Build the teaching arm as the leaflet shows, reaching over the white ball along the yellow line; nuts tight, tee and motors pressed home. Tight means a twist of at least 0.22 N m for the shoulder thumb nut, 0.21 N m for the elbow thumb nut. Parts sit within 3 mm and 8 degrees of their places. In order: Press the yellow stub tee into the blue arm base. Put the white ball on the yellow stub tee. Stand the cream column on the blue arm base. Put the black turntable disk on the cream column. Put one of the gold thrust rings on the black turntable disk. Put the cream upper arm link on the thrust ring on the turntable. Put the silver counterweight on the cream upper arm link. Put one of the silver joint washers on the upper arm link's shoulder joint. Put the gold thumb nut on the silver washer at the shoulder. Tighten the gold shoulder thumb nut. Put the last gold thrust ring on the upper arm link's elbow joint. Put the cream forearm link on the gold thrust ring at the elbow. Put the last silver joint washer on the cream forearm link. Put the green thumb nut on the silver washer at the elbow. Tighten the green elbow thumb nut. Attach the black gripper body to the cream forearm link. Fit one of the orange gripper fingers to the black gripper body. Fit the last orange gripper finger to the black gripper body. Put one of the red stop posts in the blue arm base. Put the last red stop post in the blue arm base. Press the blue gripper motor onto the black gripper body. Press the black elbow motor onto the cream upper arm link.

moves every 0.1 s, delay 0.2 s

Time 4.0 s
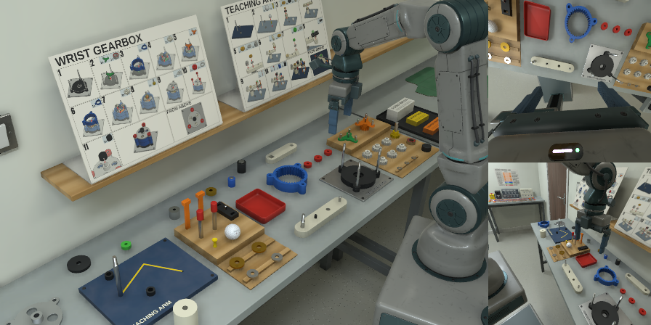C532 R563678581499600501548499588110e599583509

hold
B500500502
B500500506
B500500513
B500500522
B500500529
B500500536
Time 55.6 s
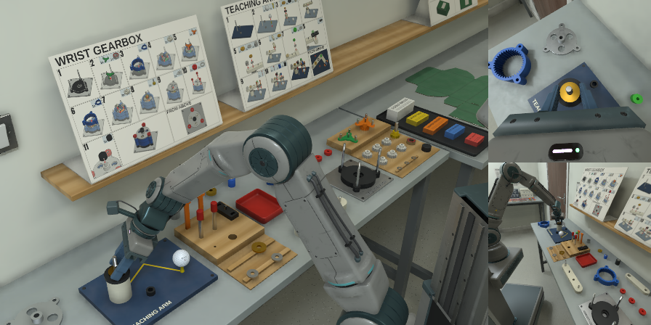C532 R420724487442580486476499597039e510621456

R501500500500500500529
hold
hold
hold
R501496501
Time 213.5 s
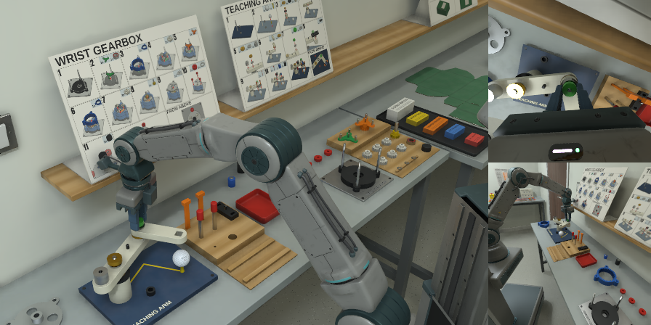C532 R432711515491599510545495589027e507626464

R499500502497536504500
R499500502497536504500
R499500502497536504500
R500500501497536504500
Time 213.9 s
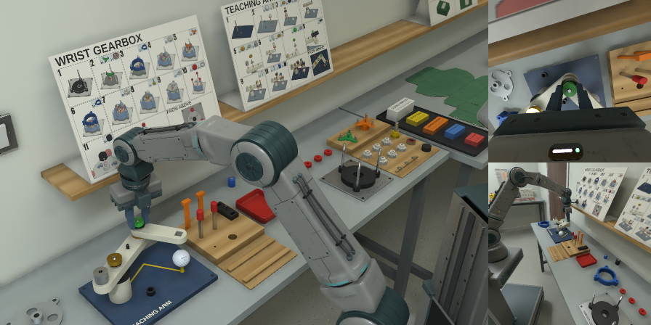C532 R432711514492599511585501552027e505626460

R500500501497536505500
R500500501497537505500
R500501501496537504500
R500501500496536504500
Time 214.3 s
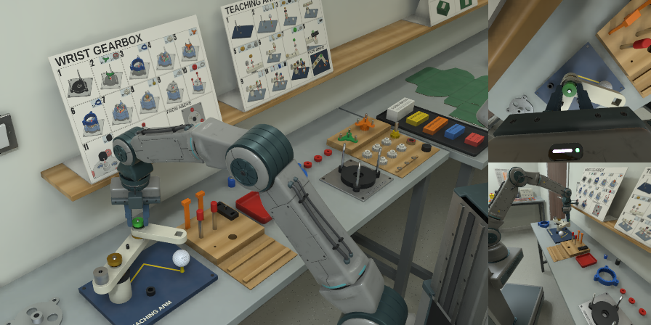C532 R431710515493599511600506506027e503627458

R500501500497536504500
R500500500498536504500
R500500501497536504500
R500500501497537505500
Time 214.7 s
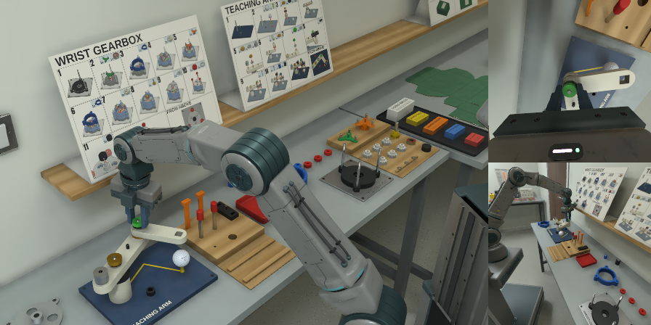C532 R431710515494599509590510457027e500627455

R500500501498535504500
R500500501499523503500
hold
hold
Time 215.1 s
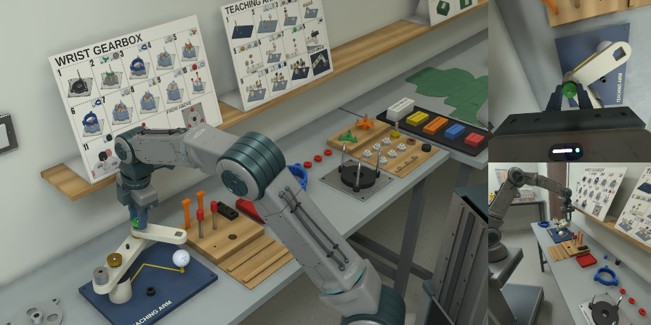C532 R431710516494599508559510420027e499628453

hold
R499500500501501501540
R499500500501501501540
R500500500501501500540
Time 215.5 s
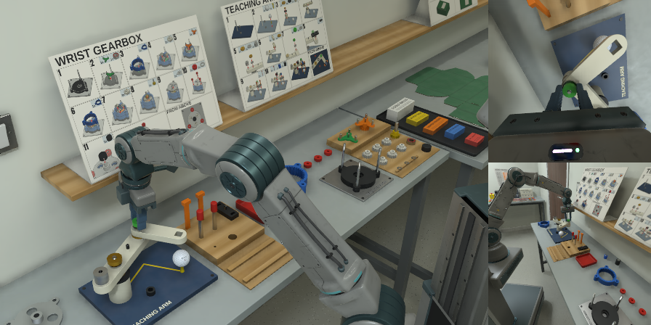C532 R431710516493599508552510415028e498628452

R500500500500500500529
R500500500500500500500
hold
R501494499
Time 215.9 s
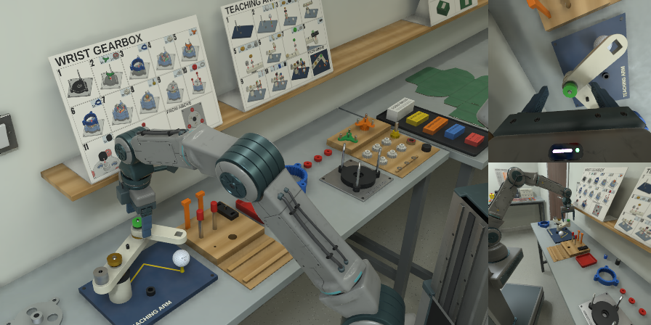C532 R431710516493599509551511415096e498628452

R502484497
R512482505500499500500
R528490519499497499500
R541502534498496498500
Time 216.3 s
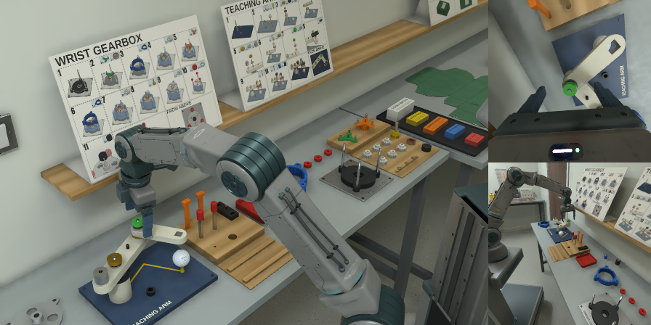C532 R431708515493599509551511415096e499627451

R546509542498495497500
R546509544498494497500e513501527
R546506545498494498500
R545506546498495498500
